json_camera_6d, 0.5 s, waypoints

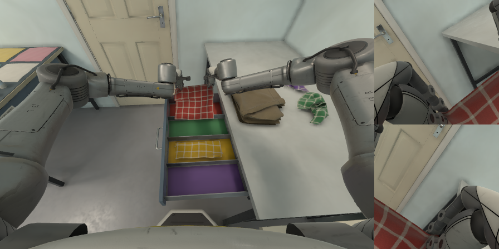R 127 -235 818, -5 45 89, -15 -89 44, 0, tips 17 43 134, 27 54 136, 6 54 137, -12 51 131. L -37 -222 817, 14 45 88, -3 89 -45, 0, tips 17 -42 135, 25 -54 136, 6 -53 136, -11 -51 132. Base. Head 0 52. Camera 1375, 0 -62 -79
{"right": {"position": [0.127, -0.235, 0.818], "rotation": [-0.988, 0.112, -0.107, -0.148, -0.887, 0.437], "gripper": 0.000, "thumb": [0.017, 0.043, 0.134], "index": [0.027, 0.054, 0.136], "middle": [0.006, 0.054, 0.137], "ring": [-0.012, 0.051, 0.131]}, "left": {"position": [-0.037, -0.222, 0.817], "rotation": [0.989, -0.037, -0.142, -0.030, 0.894, -0.447], "gripper": 0.000, "thumb": [0.017, -0.042, 0.135], "index": [0.025, -0.054, 0.136], "middle": [0.006, -0.053, 0.136], "ring": [-0.011, -0.051, 0.132]}, "base": [0.000, 0.000, 0.000], "head": [-0.002, 0.900]}

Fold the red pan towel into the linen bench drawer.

{"right": {"position": [0.125, -0.244, 0.852], "rotation": [-0.987, 0.102, -0.127, -0.150, -0.872, 0.466], "gripper": 0.001, "thumb": [0.019, 0.066, 0.126], "index": [0.022, 0.041, 0.131], "middle": [0.006, 0.044, 0.132], "ring": [-0.012, 0.052, 0.131]}, "left": {"position": [-0.038, -0.231, 0.851], "rotation": [0.988, -0.052, -0.145, -0.024, 0.879, -0.476], "gripper": 0.000, "thumb": [0.020, -0.064, 0.127], "index": [0.022, -0.042, 0.131], "middle": [0.006, -0.046, 0.132], "ring": [-0.011, -0.051, 0.131]}, "base": [0.000, 0.000, 0.000], "head": [-0.002, 0.900]}
